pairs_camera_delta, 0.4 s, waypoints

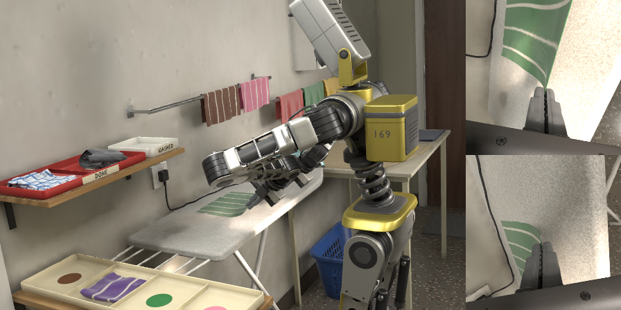R 177 117 1940, -56 62 56, 64 75 -19, 2. L 59 166 1761, -56 61 56, 64 75 -19, 2. Base. Camera 1513, -10 -97 -24

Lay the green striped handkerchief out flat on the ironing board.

R: position x=+25 y=+21 z=-10 rotation rx=+0.1 ry=+0.1 rz=-0.1 grip=+4 | L: position x=+26 y=+23 z=-10 rotation rx=-0.2 ry=-0.1 rz=-0.1 grip=-2 | base forward=+0 left=+0 turn_left=+0.0
